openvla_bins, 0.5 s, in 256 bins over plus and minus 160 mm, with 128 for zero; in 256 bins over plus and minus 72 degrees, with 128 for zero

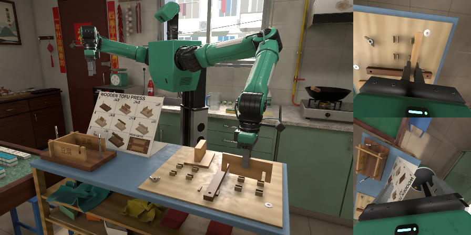R -466 -248 1267, -1 96 27, -21 -27 94, 110. L 236 158 780, -1 97 26, -47 23 -85, 9. Base. Camera 476, 0 -96 -27

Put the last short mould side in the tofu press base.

128 128 128 128 128 128 255 53 96 151 128 153 135 0 128 128 128
